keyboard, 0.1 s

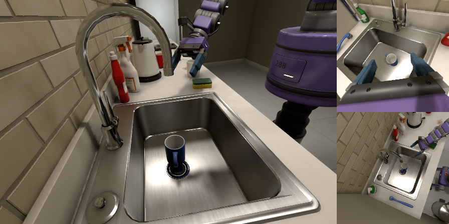R 33 172 534, -50 65 -58, -72 6 69, 94. Camera 504, -4 54 84, 100 8 0

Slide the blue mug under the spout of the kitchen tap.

> d1 f13 s14 i3 l2
